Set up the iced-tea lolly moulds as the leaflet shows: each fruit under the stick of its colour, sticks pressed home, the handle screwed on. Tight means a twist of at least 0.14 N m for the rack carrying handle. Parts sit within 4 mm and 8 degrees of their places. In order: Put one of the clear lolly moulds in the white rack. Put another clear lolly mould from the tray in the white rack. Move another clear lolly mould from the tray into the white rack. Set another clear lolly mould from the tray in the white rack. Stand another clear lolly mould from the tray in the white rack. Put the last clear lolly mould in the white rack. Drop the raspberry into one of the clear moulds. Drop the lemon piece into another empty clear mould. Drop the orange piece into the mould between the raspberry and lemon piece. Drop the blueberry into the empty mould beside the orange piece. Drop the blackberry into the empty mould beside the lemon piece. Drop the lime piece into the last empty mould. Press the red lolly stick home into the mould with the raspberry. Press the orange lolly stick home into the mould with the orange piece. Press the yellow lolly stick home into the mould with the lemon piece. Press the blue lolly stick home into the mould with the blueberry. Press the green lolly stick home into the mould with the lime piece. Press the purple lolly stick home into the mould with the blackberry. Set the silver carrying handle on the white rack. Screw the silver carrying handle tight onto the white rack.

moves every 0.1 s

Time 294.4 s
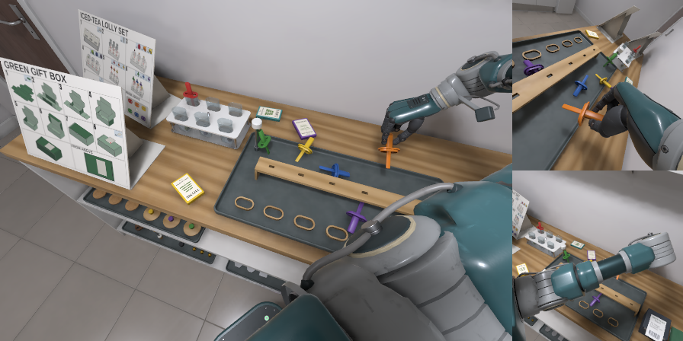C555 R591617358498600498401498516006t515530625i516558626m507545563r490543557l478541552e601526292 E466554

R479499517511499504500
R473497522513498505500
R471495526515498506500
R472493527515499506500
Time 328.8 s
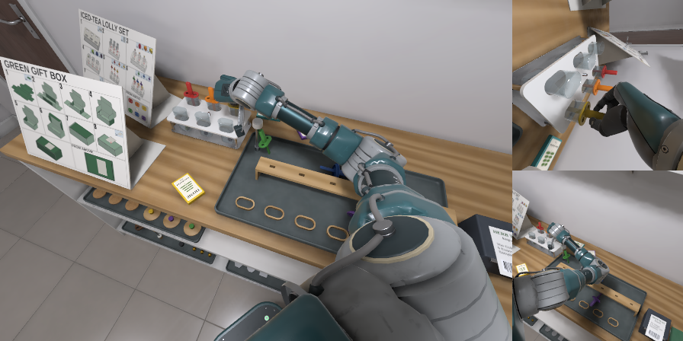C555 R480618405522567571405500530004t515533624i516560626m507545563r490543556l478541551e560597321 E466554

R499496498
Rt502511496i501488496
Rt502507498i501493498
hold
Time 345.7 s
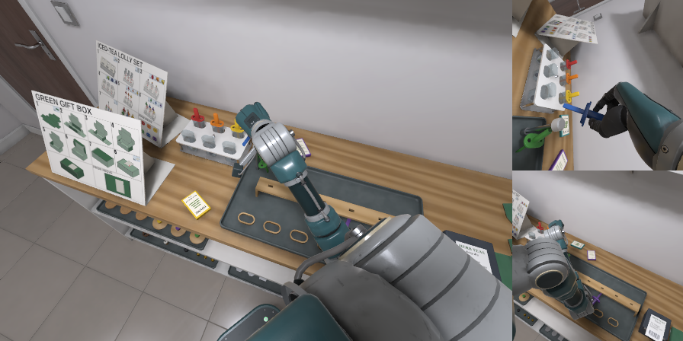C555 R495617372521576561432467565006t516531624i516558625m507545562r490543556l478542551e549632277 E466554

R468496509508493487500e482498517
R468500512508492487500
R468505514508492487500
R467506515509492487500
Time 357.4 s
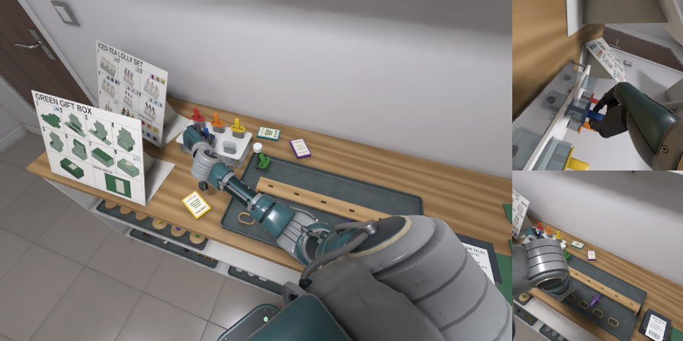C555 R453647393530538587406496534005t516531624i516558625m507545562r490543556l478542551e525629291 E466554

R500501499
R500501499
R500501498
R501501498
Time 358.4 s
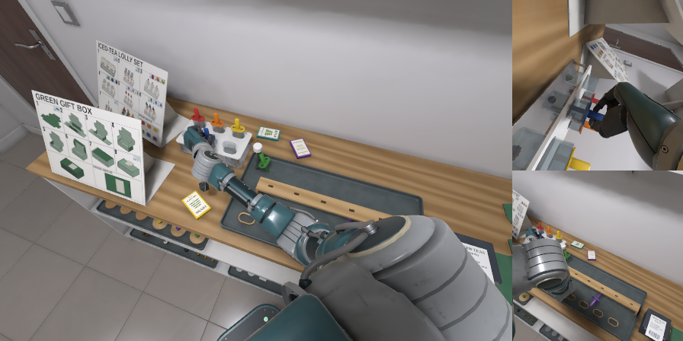C555 R453648393530538587406496534006t515531624i516560626m507545562r490543556l478542551e526629291 E466554

Rt500498500i500501500
Rt500498500i500502500
Rt501497500
Rt500492500i499510499m500499504r500498503l500498503
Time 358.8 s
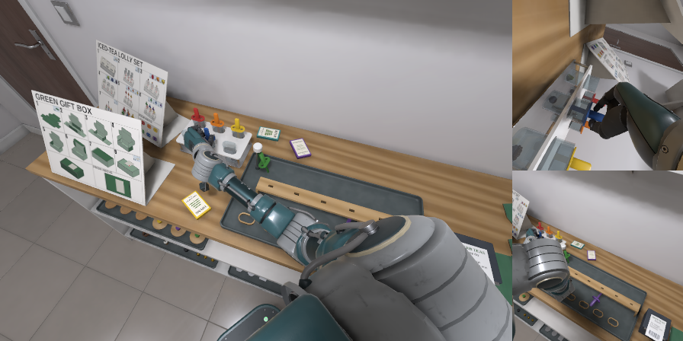C555 R454648393530539587406496534010t515528624i516562626m507545562r490543556l478542551e526629291 E466554

Rt500492500i499510499r500499503l500499503
Rt499495500m500499508r500498506l501498506
Rm499499507r500499504l501500504
Rm499500506l500500503
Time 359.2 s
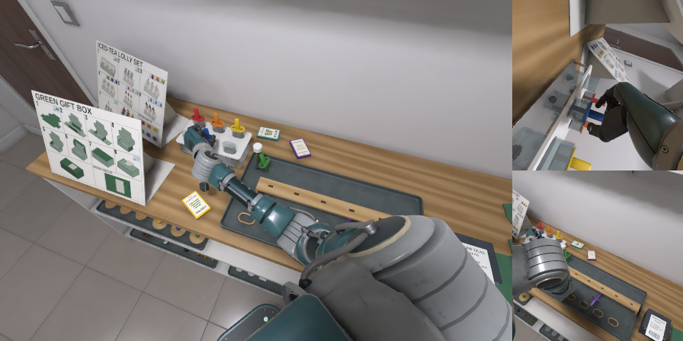C555 R454648393530538587406496534021t515521624i515572625m507543570r490541561l479540556e526629291 E466554

Rm500500504r500500502l500500502
Rr500500502
Rm500500501r500500502
Rr500500502l500500501
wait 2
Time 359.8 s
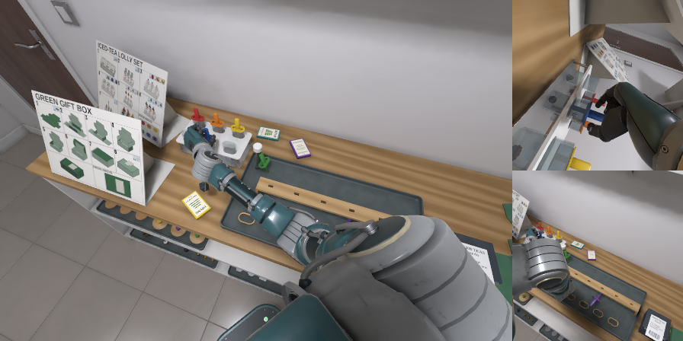C555 R454648393530538587406496534021t515521624i515572625m506543574r490541565l478540559e526629291 E466554

R496495490t500502500i500499500r500499501l501499501
R493490481500501500500t501506499i501494499m500500499r500499499l501499499e503501499
R495486474499502502500t500501500i500499500m500501500r500500501l501499500e507501499
R500484474498505504500t500498501i500501501m500500501r500500501e506502495
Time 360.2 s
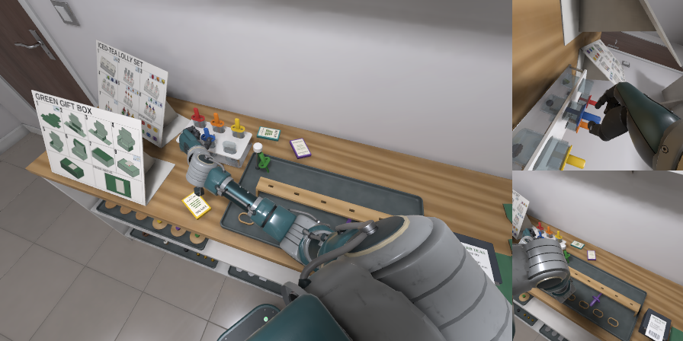C555 R452644385531540586407495536017t515524624i516570625m506544574r490540565l479539559e527630290 E466554

R505484477497508507500i499503501m500500501l500500501e503503493
R509485481496511509500e502503494
R513484485496512511500e501503494
R515484487495513511500e502502495
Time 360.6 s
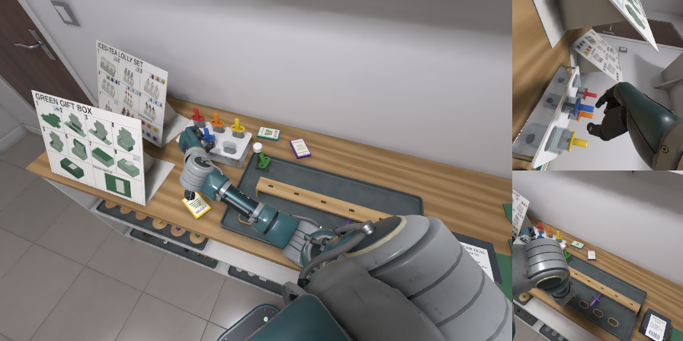C555 R456638378537549579415485550021t515521625i515572626m506543574r490540566l479539560e529631287 E466554

R517484487495513511500e503501498
R517484487496513511500e502501497
R517484486496513511500e502501498
R517483486495512511500e503499501
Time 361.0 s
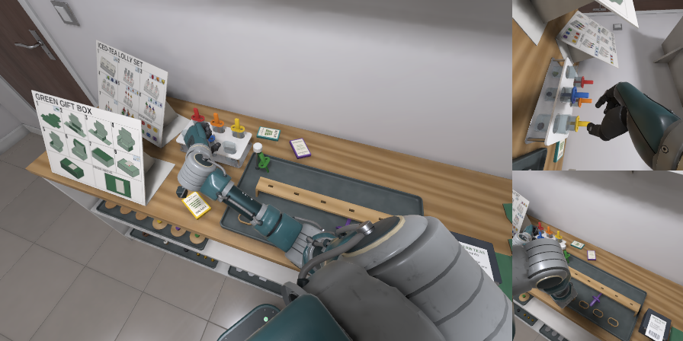C555 R464632372541561568429475565021t515521625i515572626m506543574r490540566l479539560e530632285 E466554

R517486489495512511500e501500499
R519491492495513511500e498502495
R519496492495513511500e501502496
R520497493496513511500e507500501
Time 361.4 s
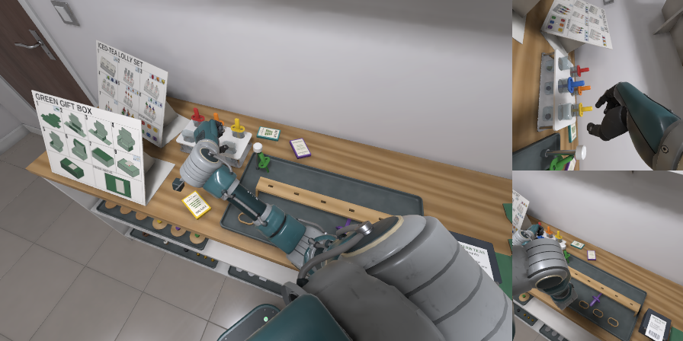C554 R472629369541572556446470579021t515521625i515572626m506543574r490540566l479539560e531632284 E466554

R521498494496512510500e506500499
R522499495495512510500e501502494
R521499495495513511500e499503492
R520499495495513511500e504501498
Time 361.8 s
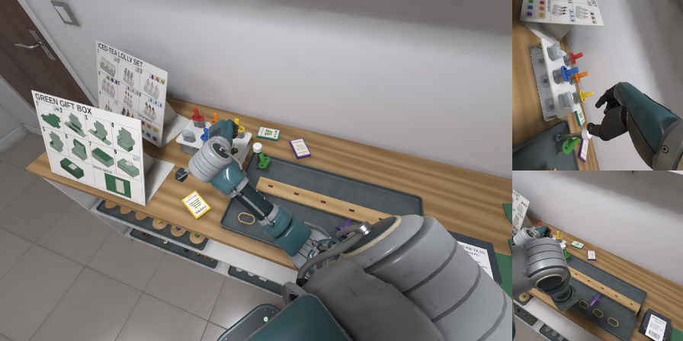C554 R480629367537582543466469589021t515521625i515572626m506543574r490540566l479539560e532633282 E466554

R521499496496512511500e509499503
R522499496496512511500e508499500
R522498496495512511500
R520498495495512511500
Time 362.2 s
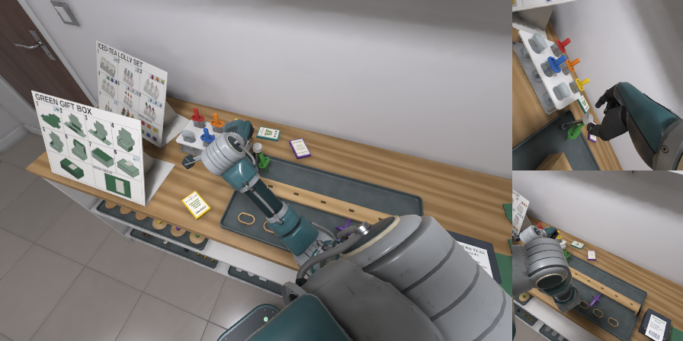C555 R489629365530590531487471595021t515521625i515572626m506543574r490540566l479539560e534633281 E466554

R520498495495513511500
R520499496495513511500e502500500
R520500496495512510500e510498504
R521502497496512510500e508499501
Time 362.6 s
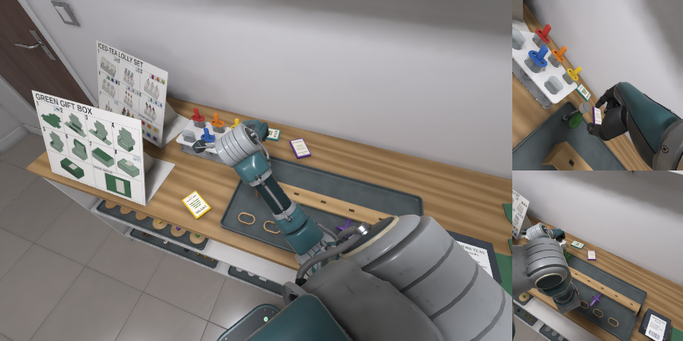C555 R497630363520596520508478597021t515521625i515572626m506543574r490540566l479539560e536634280 E466554

R522507499496513511500e502502495
R522512503495513511500e500503493
R522517507495512511500
R523522510495512511500e508500497
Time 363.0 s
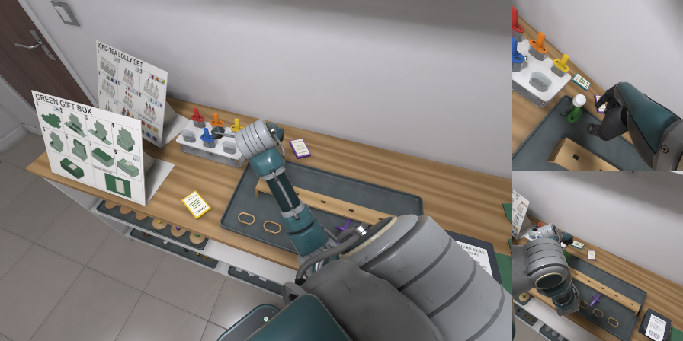C554 R506636365506599511529487595021t515521625i515572626m506543574r490540566l479539560e536634278 E466554

R524525510495512511500e516499499
R523524508496512511500e512499498
R518519506497510509500
R512513504498507506500
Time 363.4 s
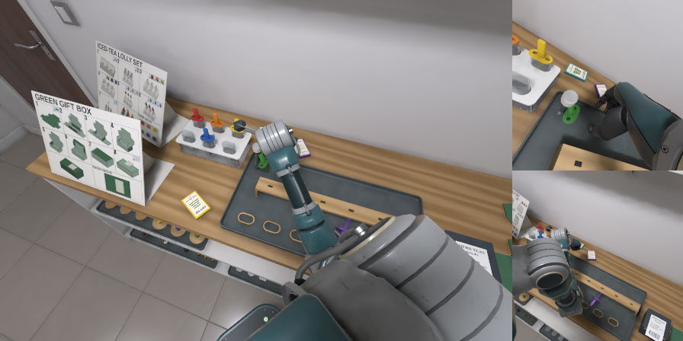C555 R514645369493600505544498590021t515521625i515572626m506543574r490540566l479539560e540634276 E466554

R505506502
hold
hold
R500499498
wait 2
